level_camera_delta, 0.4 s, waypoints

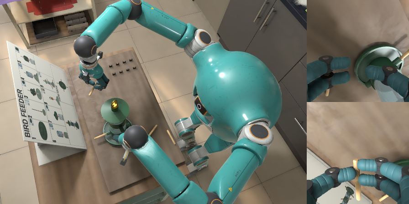R -177 884 538, 1 100 -2, 95 -2 -31, 1, tips 0 -11 130, 12 7 131, -12 8 131. L -35 935 304, -13 97 21, -92 -19 35, 19, tips 0 18 130, 12 -17 130, -12 -18 131. Base. Camera 1019, 6 88 47, 100 -7 0

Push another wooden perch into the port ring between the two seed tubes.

R535490465499417502499t500509494i500492495m500493496 L620500520488430479499t500500500i500500500m500500500 B500500500
